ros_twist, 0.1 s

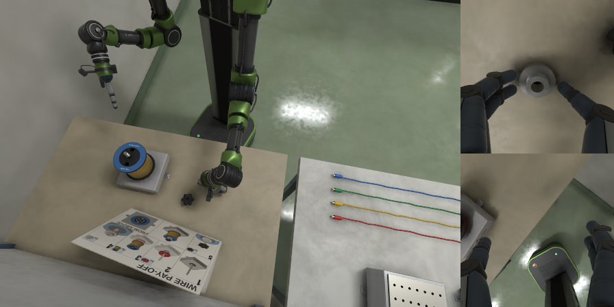R 473 -235 1066, 34 -6 -94, -45 -88 -11, 126, tips 0 -75 146, 12 74 147, -12 74 147. L 553 339 884, 0 0 -100, 33 -94 0, 55, tips 0 37 146, 12 -36 147, -12 -36 147. Base. Camera 719 539 1836, -33 -21 -92, -52 85 -1

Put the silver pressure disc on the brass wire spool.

right_twist: {linear: {x: 0.000, y: 0.000, z: 0.000}, angular: {x: 0.00, y: 0.00, z: 0.00}}
right_gripper: {position: 0.126}
right_thumb: {thumb_x: 0.000, thumb_y: 0.000, thumb_z: 0.000}
right_index: {index_x: 0.000, index_y: 0.000, index_z: 0.000}
right_middle: {middle_x: 0.000, middle_y: 0.000, middle_z: 0.000}
left_twist: {linear: {x: 0.000, y: 0.000, z: 0.000}, angular: {x: 0.00, y: 0.00, z: 0.00}}
left_gripper: {position: 0.050}
left_thumb: {thumb_x: 0.000, thumb_y: -0.043, thumb_z: 0.000}
left_index: {index_x: 0.000, index_y: 0.044, index_z: 0.000}
left_middle: {middle_x: 0.000, middle_y: 0.044, middle_z: -0.001}
cmd_vel: {linear: {x: 0.000, y: 0.000}, angular: {z: 0.00}}
